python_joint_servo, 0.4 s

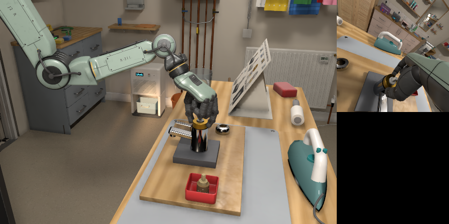R joints -1 17 91 -21 -78 36, 681 -44 147, 0 1 -100, 81 -58 0, 27, tips 20 25 149, 20 87 150, 8 54 75, -13 52 68. Torso joints 841. Base. Camera 522 -963 607, 6 91 -42, 100 -6 0
arm.servo_j([-0.020, 0.291, 1.590, -0.370, -1.353, 0.627])
arm.gripper.move(0.027)
arm.move_thumb(0.020, 0.025, 0.149)
arm.move_index(0.020, 0.087, 0.150)
arm.move_middle(0.008, 0.054, 0.075)
arm.move_ring(-0.013, 0.052, 0.068)
torso.move(0.841)
base.move(0.000, 0.000, 0.000)

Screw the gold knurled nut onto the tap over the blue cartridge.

arm.servo_j([-0.119, 0.432, 1.369, -0.626, -1.627, 1.253])
arm.gripper.move(0.012)
arm.move_thumb(0.021, 0.041, 0.146)
arm.move_index(0.022, 0.069, 0.147)
arm.move_middle(0.008, 0.053, 0.076)
